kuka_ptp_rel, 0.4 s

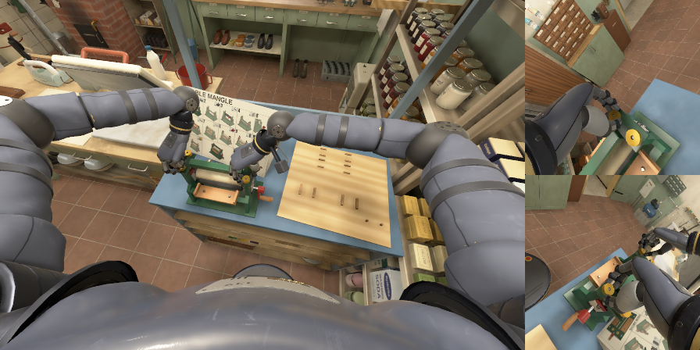R joints 74 20 -94 95 94 -50 -34, 429 76 221, 1 0 -100, -22 98 0, 18, tips 14 29 124, 25 63 126, 6 61 124, -9 41 57, -21 41 52. L joints 85 43 -106 87 96 -106 -167, 464 306 222, 0 0 -100, 85 -53 0, 16, tips 16 -31 124, 24 -60 125, 6 -66 125, -10 -41 57, -22 -42 51. Torso joints 911. Base. Camera 121 4 747, 52 3 -85, 6 -100 0

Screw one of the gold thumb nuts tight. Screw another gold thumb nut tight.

R: PTP_REL {A1 -1.04, A2 -9.36, A3 4.36, A4 -16.54, A5 15.55, A6 -22.06, A7 -40.54}
R: GRIP(27.8)
R: SET_thumb({thumb_x -1.0, thumb_y -10.9, thumb_z 1.2})
R: SET_index({index_x 0.8, index_y 10.5, index_z 0.4})
R: SET_middle({middle_x -0.1, middle_y 9.0, middle_z 1.1})
R: SET_ring({ring_x 0.2, ring_y -0.7, ring_z 1.5})
R: SET_little({little_x -0.2, little_y -0.4, little_z 1.2})
L: PTP_REL {A1 -1.66, A2 2.70, A3 3.10, A4 -8.35, A5 14.05, A6 4.26, A7 21.20}
L: GRIP(26.0)
L: SET_thumb({thumb_x 0.3, thumb_y 10.9, thumb_z 0.6})
L: SET_index({index_x 0.6, index_y -8.6, index_z -0.3})
L: SET_middle({middle_x 0.0, middle_y -8.4, middle_z 0.7})
L: SET_ring({ring_x 0.4, ring_y 0.4, ring_z 1.3})
L: SET_little({little_x -0.4, little_y -0.1, little_z 1.1})
SET_torso({t1 -3.2})
